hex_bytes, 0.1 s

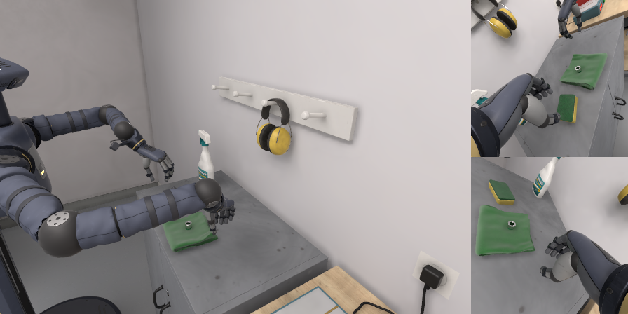R -60 532 699, 1 100 7, 20 -7 98, 30, tips 15 24 125, 21 69 126, 4 70 126, -13 70 122, -28 71 109. L -296 492 942, 14 99 -3, -97 14 20, 46, tips 15 -16 124, 21 -77 125, 4 -77 125, -13 -78 121, -28 -80 109. Camera 645, 0 39 92, 100 0 0

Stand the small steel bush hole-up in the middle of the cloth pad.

done
